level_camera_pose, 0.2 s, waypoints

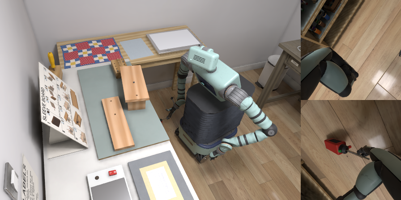R 229 1678 1503, -83 18 -52, 16 98 10, 81, tips 13 -31 88, 18 111 89, 4 111 91. L 551 1528 940, 30 95 5, 94 -30 14, 0, tips 18 -37 68, 15 -39 104, 5 -37 62. Base. Camera 1867, 3 70 71, 100 -5 0
R557920626417518448516598510081t500500500i500500500m500500500 L638882485530595505594470514000t500500500i500500500m500500500 B500500500

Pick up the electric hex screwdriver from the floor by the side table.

R556919626416517448515598509081i499500500m501500501 Li499499500
